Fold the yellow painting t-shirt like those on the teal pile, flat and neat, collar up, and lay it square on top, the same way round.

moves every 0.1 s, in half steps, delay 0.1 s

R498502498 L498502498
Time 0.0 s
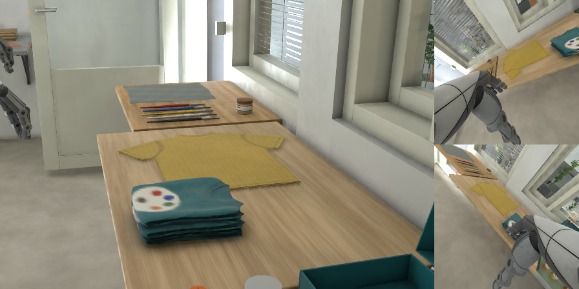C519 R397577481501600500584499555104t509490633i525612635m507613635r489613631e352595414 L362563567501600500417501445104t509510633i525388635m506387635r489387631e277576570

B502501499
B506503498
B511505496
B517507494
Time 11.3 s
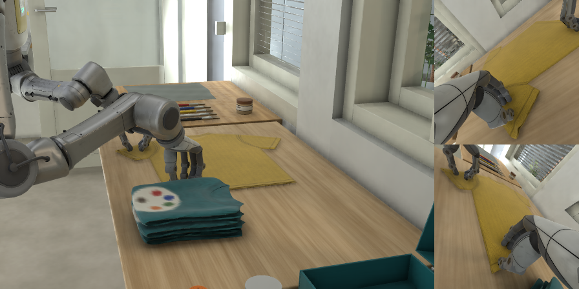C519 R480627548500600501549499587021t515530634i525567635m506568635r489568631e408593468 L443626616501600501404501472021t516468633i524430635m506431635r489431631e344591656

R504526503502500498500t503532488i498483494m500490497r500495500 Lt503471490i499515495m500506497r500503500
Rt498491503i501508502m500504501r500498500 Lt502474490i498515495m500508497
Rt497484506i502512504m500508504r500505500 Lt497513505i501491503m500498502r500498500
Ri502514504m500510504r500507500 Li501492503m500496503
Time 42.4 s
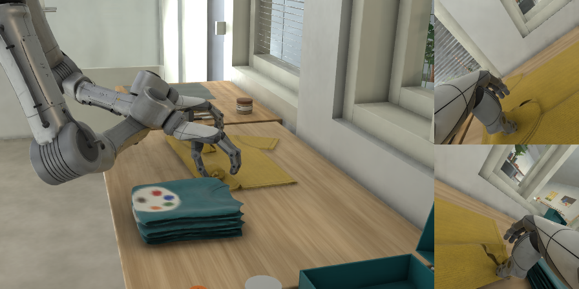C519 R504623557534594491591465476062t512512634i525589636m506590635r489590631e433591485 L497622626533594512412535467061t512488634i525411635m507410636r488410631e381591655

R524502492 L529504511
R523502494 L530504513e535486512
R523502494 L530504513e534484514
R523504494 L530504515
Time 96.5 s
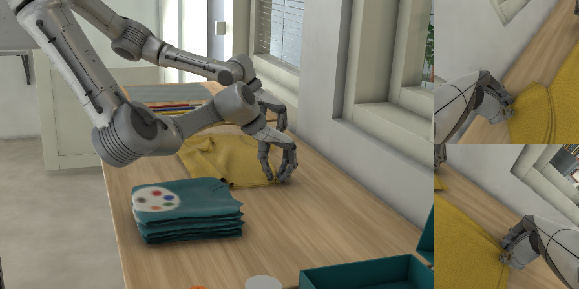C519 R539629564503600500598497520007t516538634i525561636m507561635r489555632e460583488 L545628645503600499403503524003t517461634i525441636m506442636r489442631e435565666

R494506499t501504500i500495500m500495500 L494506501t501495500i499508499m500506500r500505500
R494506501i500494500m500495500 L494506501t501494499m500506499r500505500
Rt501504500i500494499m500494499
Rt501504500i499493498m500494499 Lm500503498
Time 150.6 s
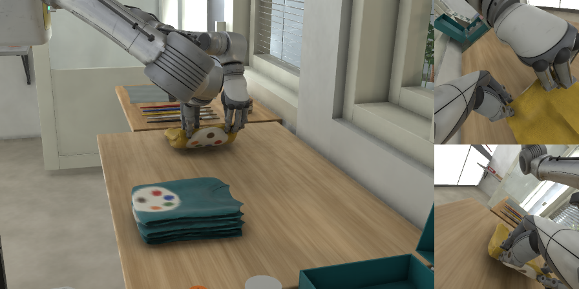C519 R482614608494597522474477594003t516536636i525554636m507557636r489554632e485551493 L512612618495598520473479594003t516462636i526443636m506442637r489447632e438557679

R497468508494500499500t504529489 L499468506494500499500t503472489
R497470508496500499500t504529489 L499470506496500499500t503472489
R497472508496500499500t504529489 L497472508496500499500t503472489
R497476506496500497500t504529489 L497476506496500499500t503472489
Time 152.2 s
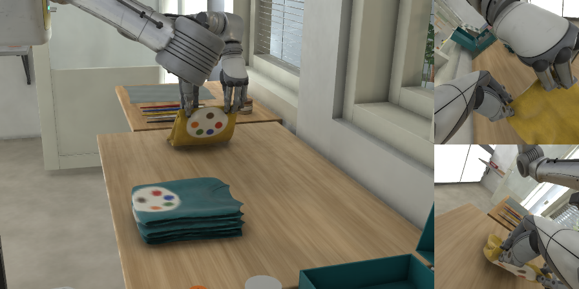C519 R482600611496599514474485595003t516536636i525554636m507557636r489554632e489545496 L511599620496599512473487595003t516462636i526443636m506442637r489447632e436553686

R495494507498500500500t504529489 L497492506498500500500t503472489
R494486511t504529489 L496486512t503472489
R494482513496500499500t504529489e522464516 L496482513496500499500t503472489
R494482511t504529489e523460520 L496480513t503472489
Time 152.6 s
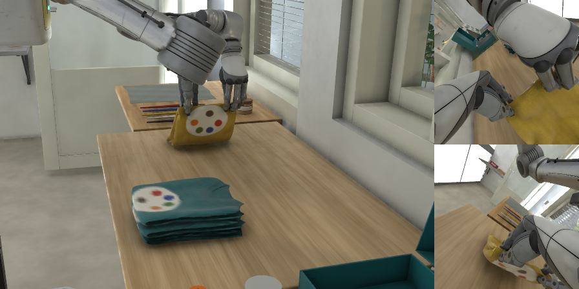C519 R481598612496599513474486595003t516536636i525554636m507557636r489554632e490544497 L511598621497599512473488595003t516462636i526443636m506442637r489447632e435552687

R496482512496500497500t504529489e521464518 L494480513496500499500t503472489
R494482511496500497500t504529489 L494480513496500499500t503472489
R494480513496500499500t504529489 L495480515494498499500t503472489
R494478513496498499500t504529489 L496478513494498497500t503472489
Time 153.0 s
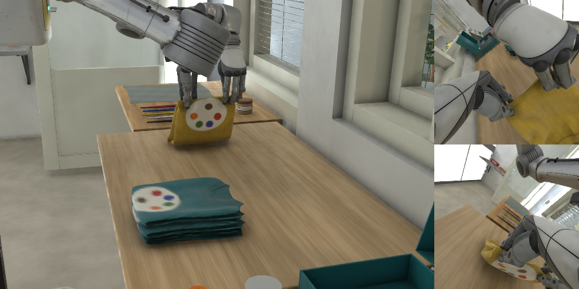C519 R480594615498599510474489596003t516536636i525554635m507557636r489554632e493541502 L510592624497600508472491596003t516462636i526443636m506442637r489447632e433551691

R494478513494498499500t504529489 L496478513494500499500t503472489
R496476513494500497500t504529489 L496478513496500499500t503472489
R496476512494500497500t504529489 L496478513496498499500t503473489e501468520
R496476512494498499500t504529489 L494478513494498499500t503473489
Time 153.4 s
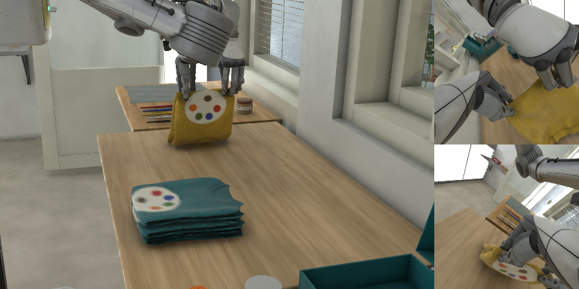C519 R480588617499600506473494596003t516536636i525554635m507557636r489554632e495537506 L509587627499600504472495596003t516461636i526443636m506442637r489447632e431549695

R494478509494498499500t504529489 L496476513492498497500t503473489
R495478507494498497500t504529489 L496476510492498497500t503473489
R497478506492498497500t504529489 L497476508494498499500t503473489
R497476504492498499500t504529489 L497476508494498499500t503473490
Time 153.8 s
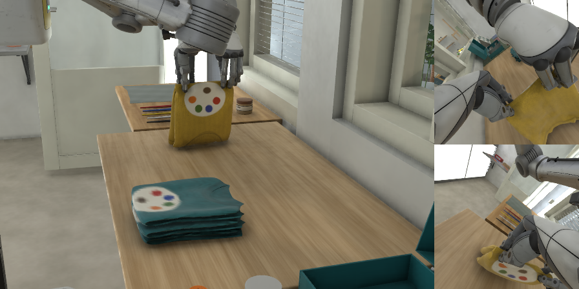C519 R479584619500600502471498596003t516536636i525554635m507557636r489554632e497533509 L509582629500600500470500596003t516461635i527443636m506442637r489447632e429547697

R498476502492498499500t504529489 L495478505494498499500t503473490
R498476502492498497500t504530489 L495478503492498499500t503473490
R500478500492494497500t504530489 L500476502492494497500t503473490
R501476496492492497500t504530489 L502476502490492496500t503473489
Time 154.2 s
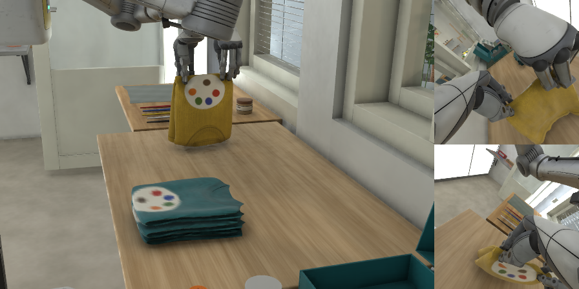C519 R479578620502600497470504595003t516536636i525553635m507556636r489554632e499527513 L508577631501600495469505595003t516462635i527443636m506442637r489447632e427546700

R503474492490490496500t504530489 L499474504490490496500t503473489
R504474490490486496500t504529489 L497474504490486496500t503473490
R506474491490484496500t504530489 L499478504490484496500t503473490
R508474489490482496500t504530489 L499478504490482496500t503473490
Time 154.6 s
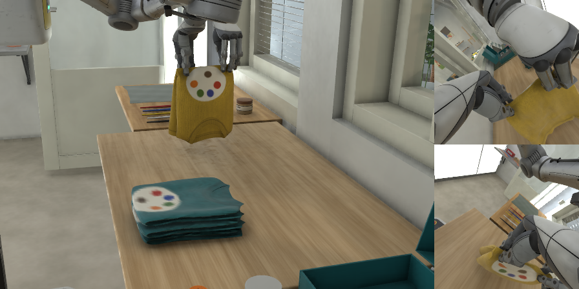C519 R480571618505599490461511591003t516536636i525553635m507556636r489553632e502517517 L508570631505599487460514591003t516461635i527443636m506442637r489447632e423547702

R508476487488482496500t504530489 L499478506491480494500t503473490
R508478487491480494500t504529489 L497478506491480494500t503473490
R508480487491480494500t504529489 L497482506491480494500t503473490
R510482486493480495500t504529489 L499484504493480495500t503473490
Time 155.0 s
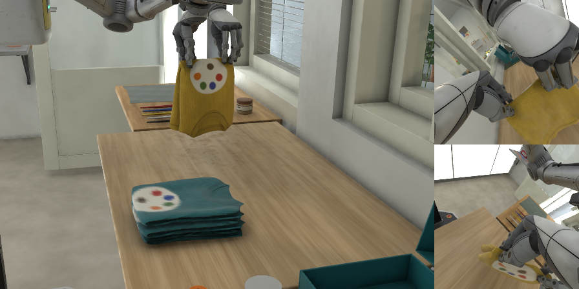C519 R483566616510598484449519584003t516536636i525553635m507556636r489553632e503510520 L508566633511598482448521583003t516461635i527443636m506442638r489447632e417549705

R510486486492480497500t504529489 L497486504495480495500t503473490
R511488484492478497500t504529489 L498488502495478495500t503473490
R513488484495478495500t504529490 L498488502495478495500t503473490
R515490484495478495500t504529490 L498488500495478495500t503473490
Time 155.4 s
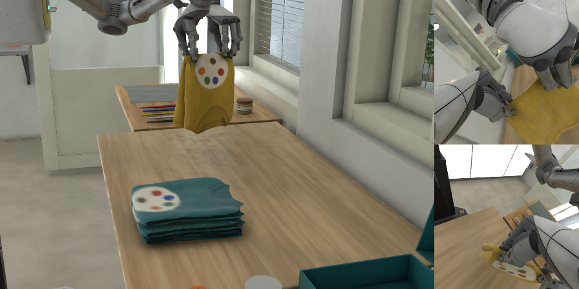C519 R486562613516597482437524574002t516536636i525553635m507556636r489553632e503506521 L509562634517596480437527573003t516461635i527443636m506442638r489447632e413552705

R515490482495478495500t504529489 L498490498497476495500t503473490
R515490482497476495500t504529489 L496492497497474495500t503473490
R517490481497474495500t504529489 L496492497497474495500t503473490
R519492481495474495500t504529489 L496492497497474495500t503473490
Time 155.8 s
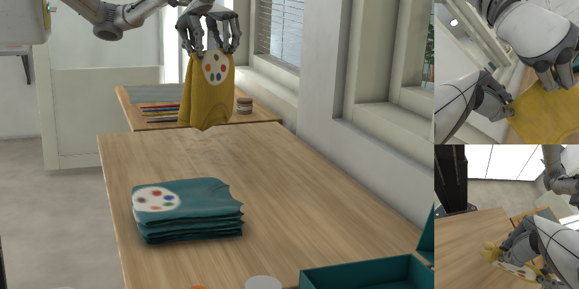C519 R489560610522596482427528563002t516536636i525553635m507556636r489553632e503504521 L509560634523595480427530561003t516461635i527443636m506442638r489448632e410556704

R519492481497474495500t504529489 L497494495499474496500t503473490
R519494481496474497500t504529489 L495494495499474496500t503473490
R520494479497476495500t504529489 L495496493499474496500t503473489
R519496481497476495500t504529489 L497496493499474496500t503473489
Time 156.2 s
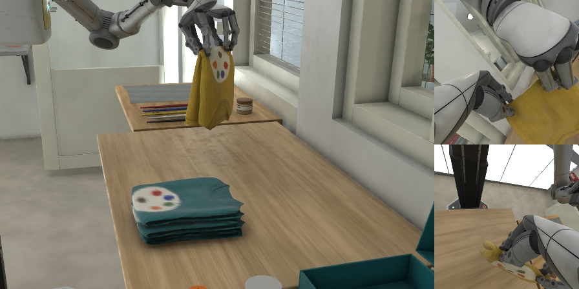C519 R494558607528595485417532546002t516536636i525553635m507556636r489553632e503502520 L508558634529594483417534545003t516461635i527443636m506442638r489448632e409562700

R519498483499476496500t504529489 L495496493499476496500t503473490
R519500483498476498500t504529489 L495500493501476496500t503473490
R519502485498476498500t504529489e500474500 L495502493500478498500t503473490
R518502487499478496500t504529489e500468502 L495502491500478498500t503473490
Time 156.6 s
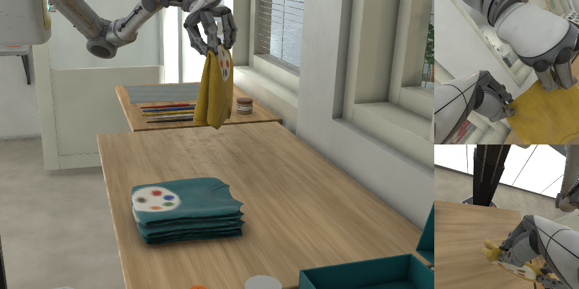C519 R499557603533594490411534530002t516537636i525553635m507556636r489553632e503501519 L508557633535593488412537529003t516461635i527443636m506442638r489448632e408569694

R516500488499480496500t504529489e500472502 L495502493500478498500t503473490
R516500488498480498500t504529489 L495504493500478498500t503473490
R520498491498480498500t504529489 L497500493501480496500t503473489
R518502491498480498500t504529489 L495504493500480498500t503473489
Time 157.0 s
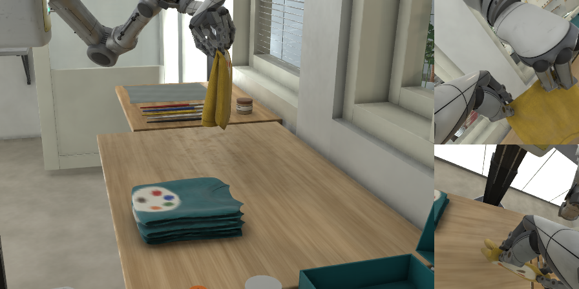C519 R504557602536593495408536513002t516537636i525553635m507556636r489553632e504500519 L507556632538592494408539512002t516461635i527443636m506442638r489448632e411575686

R515502492500480498500t504529489 L495504491500480498500t503473489
R515502492501482496500t504529489 L497502491500480498500t503473490
R515502492501482496500t504529489 L497504491502482498500t503473490
R515502492500482498500t504529489 L497502493502482498500t503473490
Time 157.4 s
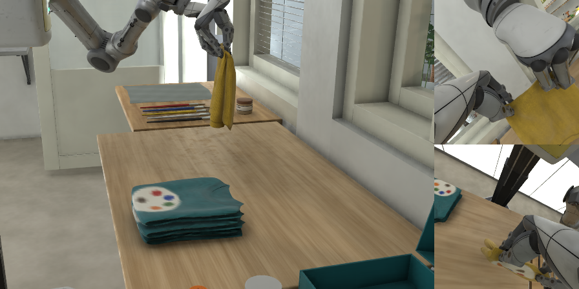C519 R508557601538593500407538501002t516537636i525553635m507556636r489553632e503500519 L507557631540592499408540500002t517461635i527443636m506442638r489448632e412577681

R515502492498484498500t504529489 L497502493500482498500t503473490
R513502492498484498500t504529489 L497500493500484498500t503473489
R513502494500484498500t504529489 L497502493500486500500t503473489
R513502496500486498500t504529489 L497504493500486500500t503473489
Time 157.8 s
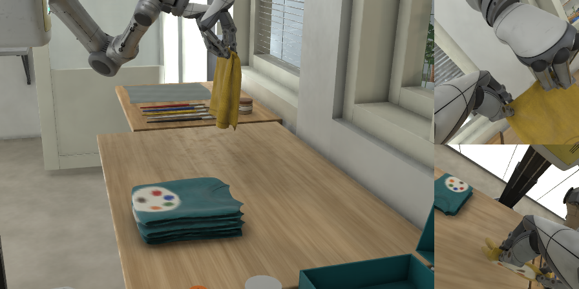C519 R512557600538592506409539488002t516537636i525553635m507556636r489553632e504500518 L506556630541591505410541487002t517461635i527443636m506442637r489448632e415579675

R511502496500488498500t504529489 L497502491500486498500t503473490
R511502496500488498500t504529490 L497500491502486498500t503473490
R511502498500488498500t504529490 L497502491502486500500t503473490
R507502497500490500500t504529489 L497502495500488500500t503473489
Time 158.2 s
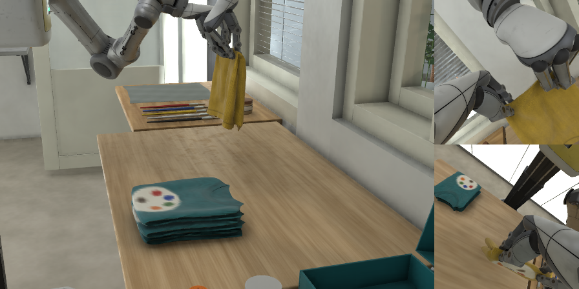C519 R515557599538592510411540479002t516537636i525553635m507556636r489553632e503500518 L506556628541591510412542478002t517461635i527443636m506442637r489448632e418580670

R502502498500494500500t504529489m499492496 Lt503473489
Rt504529489 Lt503473489
Rt504529489 Lt503473490
Rt504529489 Lt503473490
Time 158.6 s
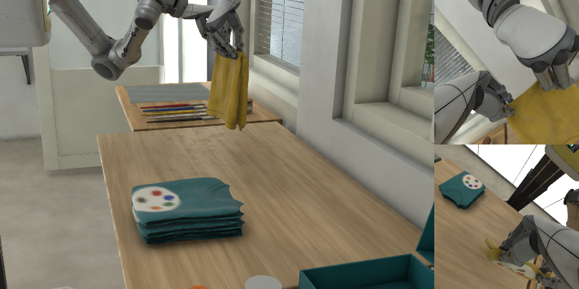C519 R515557599538592511411540476002t516537636i525553635m507556636r489553632e504500518 L506556628540591511413542475002t517461635i527443636m506442637r489448632e418580669

Rt504529489 Lt503473490
Rt504529489 Lt503473489
R498502498t504529489 Lt503473489
Rt504529489 Lt503473489
Rt504529489 Lt503473490
Rt504529489 Lt503473490
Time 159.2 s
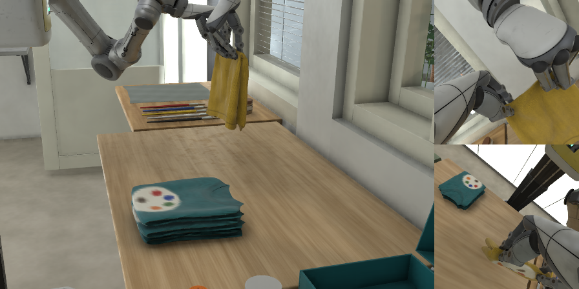C519 R515557599538592511411540476002t516537636i525553635m507556636r489553632e503501518 L506557628540591511413542475002t517461635i527443636m506442637r489448632e418580669

Rt504529489 Lt503473490
Rt504529489 Lt503473489
Rt504529489 Lt503473489
Rt504529489 Lt503473489
Rt504529489 Lt503473490
Rt504529489 Lt503473490
Rt504529489 Lt503473490
Rt504529489 Lt503473489
Rt504529489 Lt503473489
Rt504529489 Lt503473489
Rt504529489 Lt503473490
Rt504529489 Lt503473490
Rt504529489 Lt503473490
Rt504529489 Lt503473489
Rt504529489 Lt503473489
Rt504529489 Lt503473489
Rt504529489 Lt503473490
Rt504529489 Lt503473490
Rt504529489 Lt503473490
Rt504529489 Lt503473489
Rt504529489 Lt503473489
Rt504529489 Lt503473489
Rt504529489 Lt503473490
Rt504529489 Lt503473490
Rt504529489 Lt503473490
Rt504529489 Lt503473489
Rt504529489 Lt503473489
Rt504529489 Lt503473489
Rt504529489 Lt503473490
Rt504529489 Lt503473490
Rt504529489 Lt503473490
Rt504529489 Lt503473489
Rt504529489 Lt503473489
Rt504529489 Lt503473489
Rt504529489 Lt503473490
Rt504529489 Lt503473490
Rt504529489 Lt503473490
Rt504529489 Lt503473489
Rt504529489 Lt503473489
Rt504529489 Lt503473489
Rt504529489 Lt503473490
Rt504529489 Lt503473490
Rt504529489 Lt503473490
Rt504529489 Lt503473489
Rt504529489 Lt503473489
Rt504529489 Lt503473489
Rt504529489 Lt503473490
Rt504529489 Lt503473490
Rt504529489 Lt503473490
Rt504529489 Lt503473489
Rt504529489 Lt503473489
Rt504529489 Lt503473489
Rt504529489 Lt503473490
Rt504529489 Lt503473490
Rt504529489 Lt503473490
Rt504529489 Lt503473489
Rt504529489 Lt503473489
Rt504529489 Lt503473489
Rt504529489 Lt503473490
Rt504529489 Lt503473490
Rt504529489 Lt503473490
Rt504529489 Lt503473489
Rt504529489 Lt503473489
Rt504529489 Lt503473489
Rt504529489 Lt503473490
Rt504529489 Lt503473490
Rt504529489 Lt503473490
Rt504529489 Lt503473489
Rt504529489 Lt503473489
Rt504529489 Lt503473489
Rt504529489 Lt503473490
Rt504529489 Lt503473490
Rt504529489 Lt503473490
Rt504529489 Lt503473489
Rt504529489 Lt503473489
Rt504529489 Lt503473489
Rt504529489 Lt503473490
Rt504529489 Lt503473490
Rt504529489 Lt503473490
Rt504529489 Lt503473489
Rt504529489 Lt503473489
Rt504529489 Lt503473489
Rt504529489 Lt503473490
Rt504529489 Lt503473490
Rt504529489 Lt503473490
Rt504529489 Lt503473489
Rt504529489 Lt503473489
Rt504529489 Lt503473489
Rt504529489 Lt503473490
Rt504529489 Lt503473490
Rt504529489 Lt503473490
Rt504529489 Lt503473489
Rt504529489 Lt503473489
Rt504529489 Lt503473489
Rt504529489 Lt503473490
Rt504529489 Lt503473490
Rt504529489 Lt503473490
Rt504529489 Lt503473489
Rt504529489 Lt503473489
Rt504529489 Lt503473489
Rt504529489 Lt503473490
Rt504529489 Lt503473490
Rt504529489 Lt503473490
Rt504529489 Lt503473489
Rt504529489 Lt503473489
Rt504529489 Lt503473489
Rt504529489 Lt503473490
Rt504529489 Lt503473490
Rt504529489 Lt503473490
Rt504529489 Lt503473489
Rt504529489 Lt503473489
Rt504529489 Lt503473489
Rt504529489 Lt503473490
Rt504529489 Lt503473490
Rt504529489 Lt503473490
Rt504529489 Lt503473489
Rt504529489 Lt503473489
Rt504529489 Lt503473489
Rt504529489 Lt503473490
Rt504529489 Lt503473490
Rt504529489 Lt503473490
Rt504529489 Lt503473489
Rt504529489 Lt503473489
Rt504529489 Lt503473489
Rt504529489 Lt503473490
Rt504529489 Lt503473490
Rt504529489 Lt503473490
Rt504529489 Lt503473489
Rt504529489 Lt503473489
Rt504529489 Lt503473489
Rt504529489 Lt503473490
Rt504529489 Lt503473490
Rt504529489 Lt503473490
Rt504529489 Lt503473489
Rt504529489 Lt503473489
Rt504529489 Lt503473489
Rt504529489 Lt503473490 B498497500
Rt504529489 Lt503473490 B495490500
R497500495t504529489 Lt503473490 B491481500
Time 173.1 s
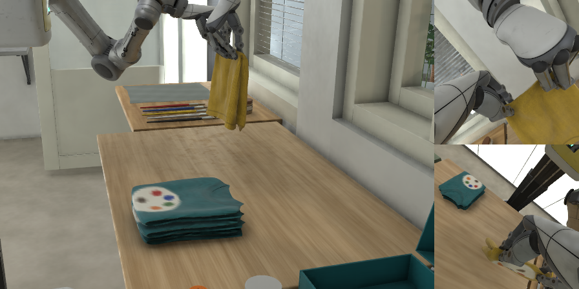C519 R515557598538592511411540476002t516537636i525553635m507556636r489553632e503501516 L505557627540591510413541475002t517461635i527443636m506442637r489448632e418580667

Rt504529489 Lt503473489 B487472500
Rt504529489 Lt503473489 B483464500
Rt504529489 Lt503473489 B479457500
Rt504529489 Lt503473490 B476451500
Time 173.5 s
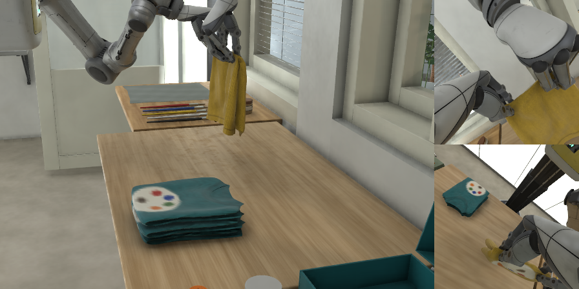C519 R512557581538592511411540476002t516537636i525553635m507556636r489553632e500500500 L503556610540591511413542475002t517461635i527443636m506442637r489448632e416580651

Rt504529489 Lt503473490 B474446500
Rt504529489 Lt503473490 B473442500
Rt504529489 Lt503473489 B471439500
Rt504529489 Lt503473489 B470437500
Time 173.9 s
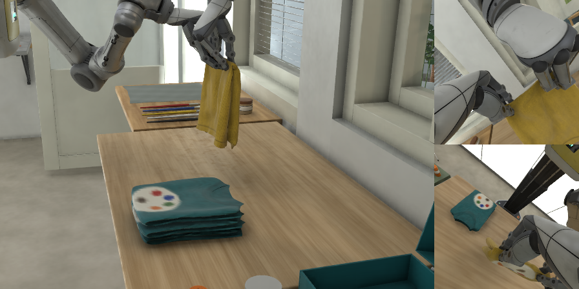C519 R508557558538592511411540476002t516537636i525553635m507556636r489553632e497500481 L499556587540591511413542475002t517461635i527443636m506442637r489448632e412580632

Rt504529489 Lt503473489 B470437499
Rt504529489 Lt503473490 B470438499
Rt504529489 Lt503473490 B471441500
Rt504529489 Lt503473490 B474444500
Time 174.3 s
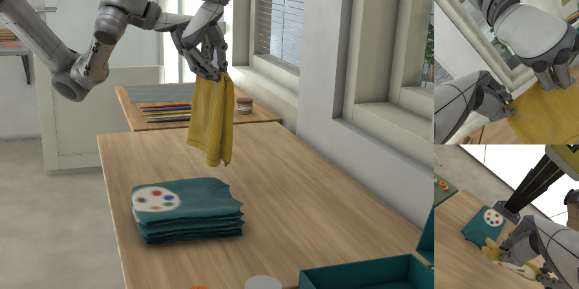C519 R504557528538592512411540476002t516537636i525553635m507556636r489553632e492500451 L494556557540591511413542475002t517461635i527443636m506442637r489448632e407580602

Rt504529489 Lt503473489 B476449500
Rt504529489 Lt503473489 B478455500
R499502504498500500500t504529489 Lt503473489 B482462500
Rt504529489 L497502504t503473490 B486469500
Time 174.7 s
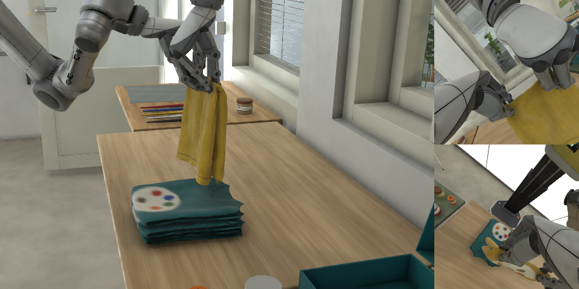C519 R500557504538592512411540476002t516537636i525553635m507556636r489553632e488501427 L490556533540591511413542475002t517461635i527443636m506442637r489448632e403580578

Rt504529489 Lt503473490 B489477500
Rt504529489 Lt503473490 B493486500
R497502504t504529489 Lt503473489
Rt504529489 Lt503473489
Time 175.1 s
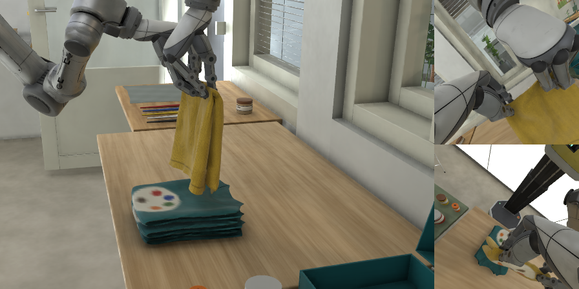C519 R498557495538592511411540476002t516537636i525553635m507556636r489553632e486500415 L489556524540591511413542475002t517461635i527443636m506442637r489448632e401580566

Rt504529489 Lt503473489
Rt504529489 Lt503473490
Rt504529489 Lt503473490
Rt504529489 Lt503473490
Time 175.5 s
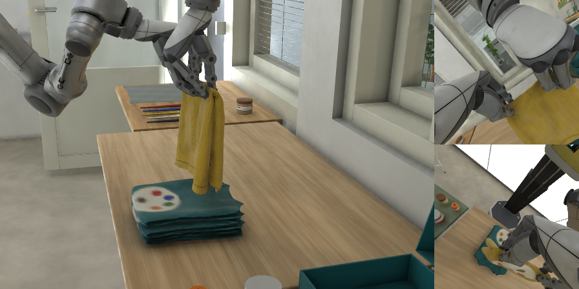C519 R498557496538592511411539476002t516537636i525553635m507556636r489553632e486500415 L489557525540591511413542475002t517461635i527443636m506442637r489448632e402580566

Rt504529489 Lt503473489
Rt504529489 Lt503473489
Rt504529489 Lt503473489
Rt504529489 Lt503473490
